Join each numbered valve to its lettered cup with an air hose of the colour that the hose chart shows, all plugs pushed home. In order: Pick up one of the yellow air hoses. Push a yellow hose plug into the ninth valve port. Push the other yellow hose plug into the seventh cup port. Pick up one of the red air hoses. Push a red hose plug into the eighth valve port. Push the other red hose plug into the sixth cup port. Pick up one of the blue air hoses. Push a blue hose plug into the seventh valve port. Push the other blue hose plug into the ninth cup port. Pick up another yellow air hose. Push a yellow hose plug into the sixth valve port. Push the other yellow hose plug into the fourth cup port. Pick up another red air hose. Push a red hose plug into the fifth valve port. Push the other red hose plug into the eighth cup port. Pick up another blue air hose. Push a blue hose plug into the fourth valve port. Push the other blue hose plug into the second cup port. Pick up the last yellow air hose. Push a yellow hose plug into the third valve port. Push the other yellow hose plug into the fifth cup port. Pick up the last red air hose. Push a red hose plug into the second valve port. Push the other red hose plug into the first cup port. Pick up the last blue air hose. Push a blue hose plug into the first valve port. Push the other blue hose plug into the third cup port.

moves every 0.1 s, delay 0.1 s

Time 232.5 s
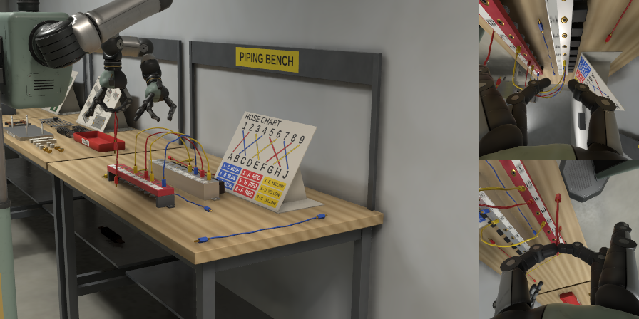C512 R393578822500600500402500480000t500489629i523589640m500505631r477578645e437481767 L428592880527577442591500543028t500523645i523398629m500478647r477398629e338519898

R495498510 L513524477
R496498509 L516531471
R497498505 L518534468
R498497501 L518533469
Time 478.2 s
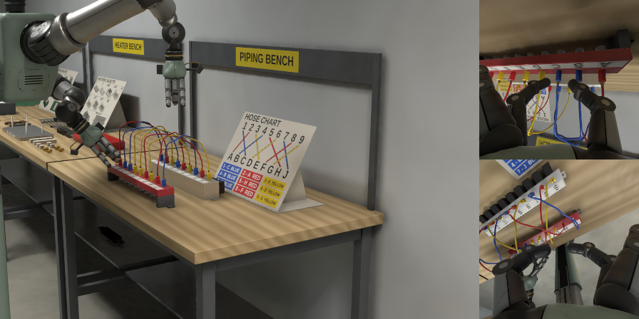C512 R446568803500600497512497401024t500479629i523602629m500520630r477603629e435479735 L387623842567573513476504597028t500524645i523397629m500478646r477398629e321566914

hold
Le501494504
Le500491507
Le500490507
L498499499e500491507
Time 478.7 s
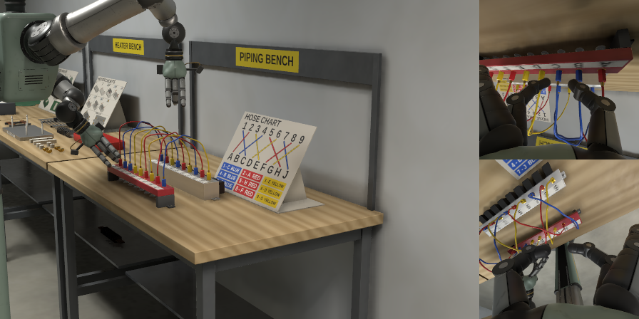C512 R447568803500600497512497401024t500479629i523602629m500520630r477603629e435479735 L387623842567573514476504597028t500524645i523397629m500478646r477398629e321565915

L499499499e501491506
Le501492506
hold
hold
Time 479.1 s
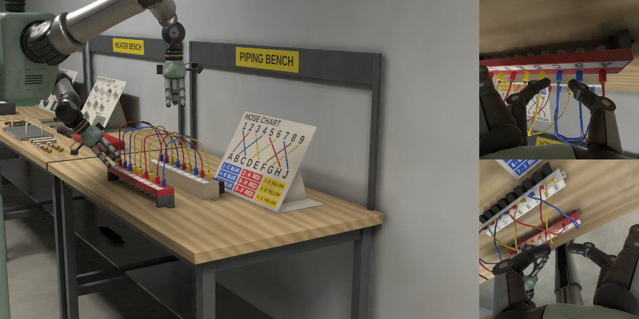C512 R447568803500600497512497401024t500479629i523602629m500520630r477603629e435479735 L387623842566574514476504597028t500524645i523397629m500478646r477398629e321562917

hold
Le506493502
Le507493501
Le510493500
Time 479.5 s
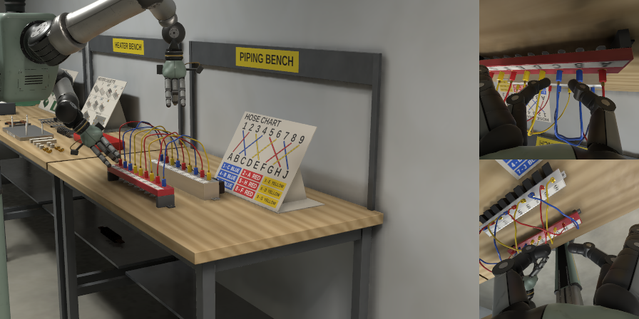C512 R447568803500600497512497401024t500479629i523602629m500520630r477603629e435479735 L387623842567573513476504597028t500524645i523397629m500478646r477398629e321561917

L499499500e505495502
Le515494496
hold
L498500502500500499500e513499494
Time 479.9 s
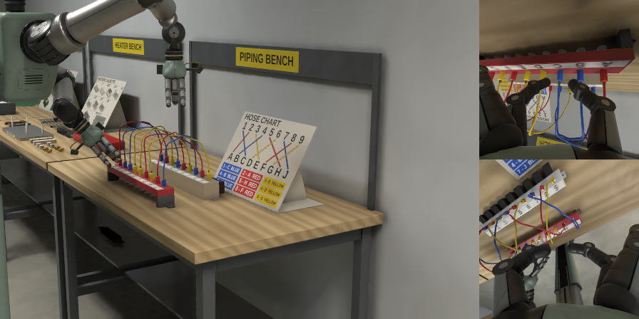C512 R447568803500600497512497401024t500479629i523602629m500520630r477603629e435479735 L387623842566574513476504597028t500524645i523397629m500478646r477398629e323560917

L498498505500501499500e503500500
L496496509500502499500e487500508
L492493517500505498500e461502518
L488491525500508498500
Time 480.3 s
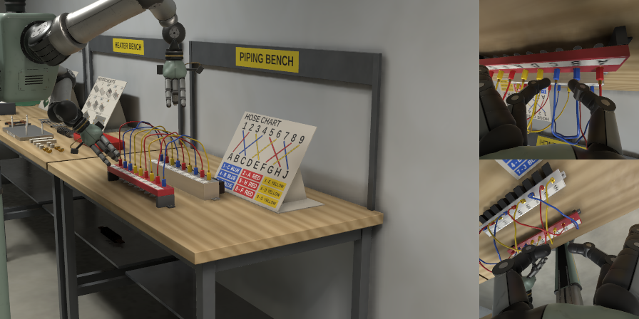C512 R447568803500600497512497401024t500479629i523602629m500520630r477603629e435479735 L386621846568573510480504598028t500524645i523397629m500478646r477398629e319559920

L486490532500509497500e407507522
L483490536500510497500e419484521
L483490537500511498500e437465521
L483489540500513498500e445453519
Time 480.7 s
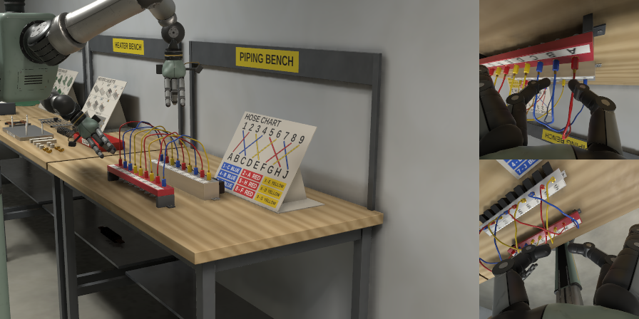C512 R446568804500600497512497401024t500479629i523602629m500520630r477603629e435479735 L381617859571571502493505600028t500524645i523397629m500478646r477398629e291559927

L482487543500514498500
L481486545500514498500
L480484546500514498500
L479481544500515498500
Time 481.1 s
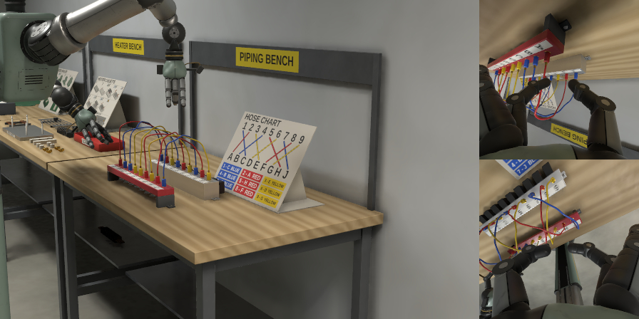C512 R447568804500600497512497401024t500479629i523602629m500520630r477603629e435479735 L373612877572568487514504599029t500524645i523397629m500478646r477398629e266539932

L479478541500515498500
L479474538500515498500
L480470535500515497500
L480467534500516497500
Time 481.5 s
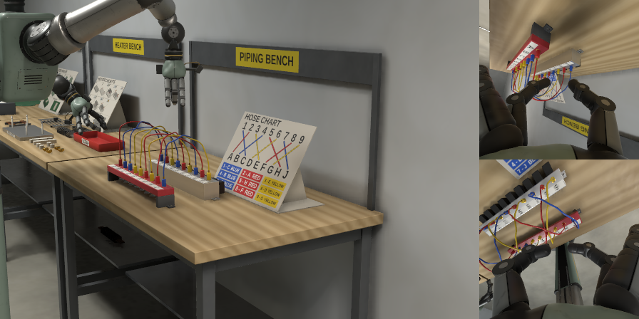C512 R446568804500600497512497401024t500479629i523602629m500520630r477603629e435479735 L364601895570566472535503594029t500524645i523397629m500478646r477398629e247524927

L479467532500516498500
L479467532500516498500
L481467531500515497500
L483469527500513497500
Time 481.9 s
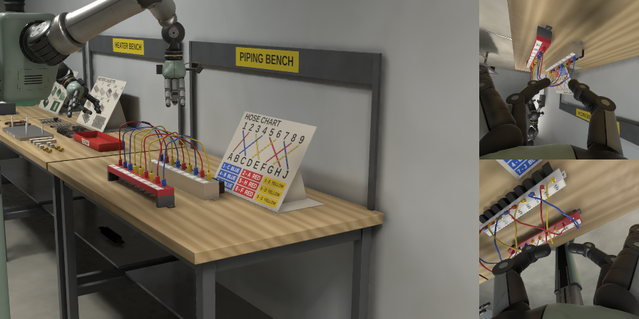C512 R446568804500600497512497401024t500479629i523602629m500520630r477603629e435479735 L354587909563564456556501583029t500524645i523397629m500478646r477398629e238518922

L486472521500511498500
L490479514500507499500
L495486507500504499500
L498493502
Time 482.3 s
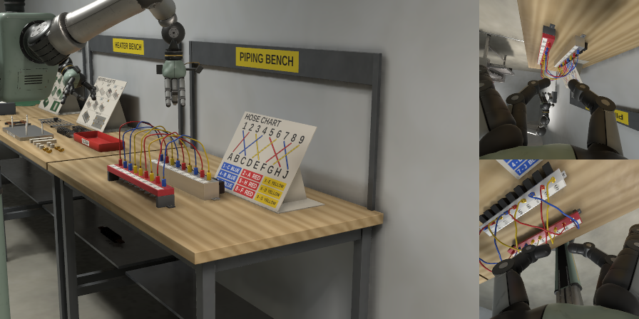C512 R446568804500600497512497401024t500479629i523602629m500520630r477603629e435479735 L348576918559562448566500575029t500524645i523397629m500478646r477398629e237516922

hold
hold
hold
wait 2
L500499498
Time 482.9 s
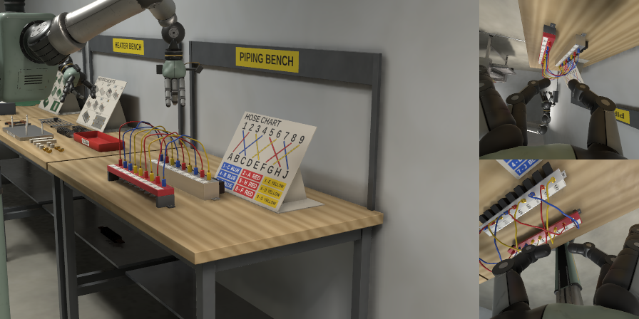C512 R446568804500600497512497401024t500479629i523602629m500520630r477603629e435479735 L348575918558562447567500574029t500524645i523397629m500478646r477398629e237516922

L501500497
hold
hold
hold
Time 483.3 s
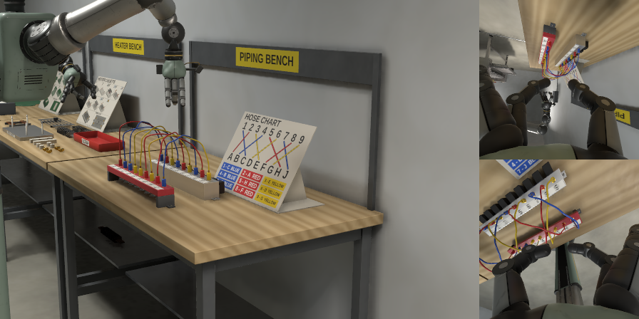C512 R446568804500600497512497401024t500479629i523602629m500520630r477603629e435479735 L349576918558562447567500574029t500524645i523397629m500478646r477398629e237516922

hold
hold
hold
hold
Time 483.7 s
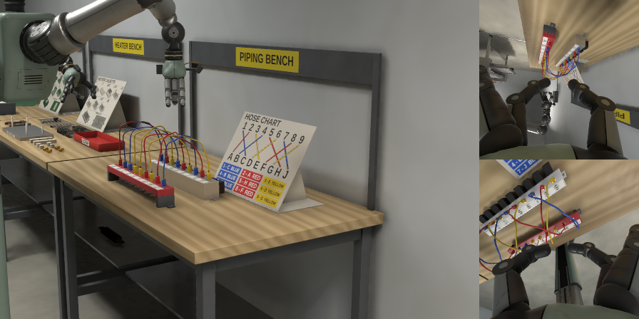C512 R446568804500600497512497401024t500479629i523602629m500520630r477603629e435479735 L349576918558561447567500574029t500524645i523397629m500478646r477398629e237516922

hold
hold
hold
hold
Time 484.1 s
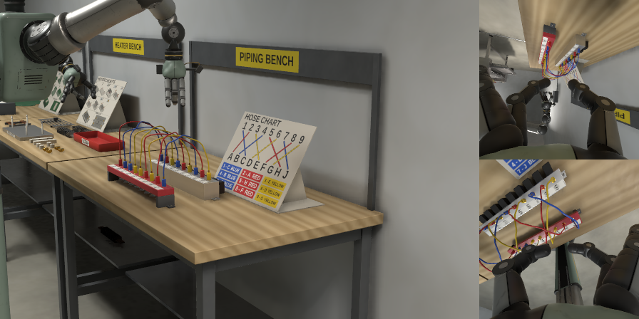C512 R446568804500600497512497401024t500479629i523602629m500520630r477603629e435479735 L349576918558561447567500574029t500524645i523397629m500478646r477398629e237516922

done
